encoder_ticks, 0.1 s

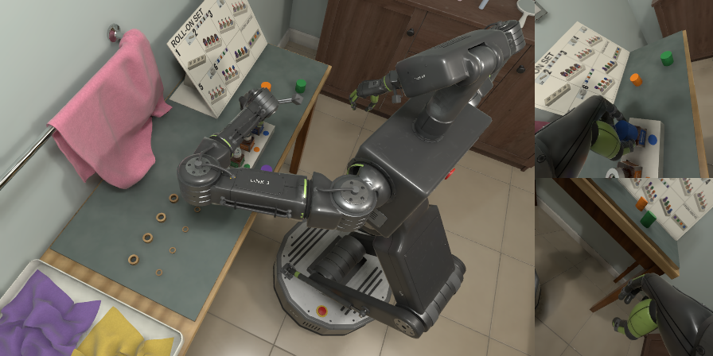R joints 31 91 -80 113 -121 8 -171, 317 -382 716, 0 0 -100, 87 49 0, 33, tips 15 23 124, 23 71 125, 6 71 125, -10 41 66, -21 39 60. L joints 88 38 -98 115 54 -58 56, 464 51 885, 0 0 -100, -84 54 0, 17, tips 16 -24 125, 15 -69 126, 7 -43 68, -10 -40 61, -21 -39 55. Torso joints 377. Base. Camera -45 611 1836, 31 -39 -87, -71 -70 6
2401,3082,1135,3331,671,2143,107,33,15,23,124,23,71,125,6,71,125,-10,41,66,-21,39,60,3050,2485,929,3362,2664,1392,2688,17,16,-24,125,15,-69,126,7,-43,68,-10,-40,61,-21,-39,55,377,0,0,2048

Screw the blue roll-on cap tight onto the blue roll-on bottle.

2401,3082,1136,3331,671,2143,107,33,15,23,124,24,70,125,6,71,126,-10,41,65,-21,39,59,3054,2495,924,3351,2701,1433,2608,2,16,-34,123,17,-59,124,7,-43,66,-10,-41,58,-21,-40,54,377,0,0,2048
